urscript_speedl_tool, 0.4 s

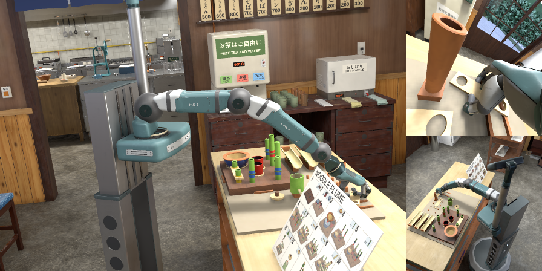R 520 724 1525, 8 99 15, 94 -3 -35, 18, tips 17 23 106, 17 68 106, 7 44 71. Base. Camera 736, -2 27 96, 100 8 0

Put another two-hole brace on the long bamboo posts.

speedl(in_tool([0.001, 0.000, -0.005, 0.00, 0.00, 0.00]), a=5)
rq_move(246)
set_thumb([-0.001, 0.008, -0.003])
set_index([0.001, -0.004, 0.001])
set_middle([0.000, 0.000, -0.010])
set_base([0.000, 0.000, 0.000])
